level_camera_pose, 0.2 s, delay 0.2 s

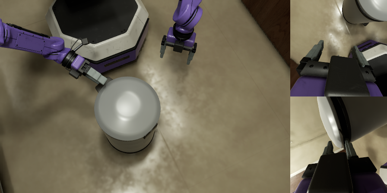R -140 884 387, 81 39 -44, -29 91 28, 41. L 141 856 480, -5 98 -17, -97 0 26, 94. Camera 1278, 3 94 35, 100 -3 0
R465721347581539456471591528041 L535714370495598483403500526094

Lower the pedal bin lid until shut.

R464725347582536455474593526041
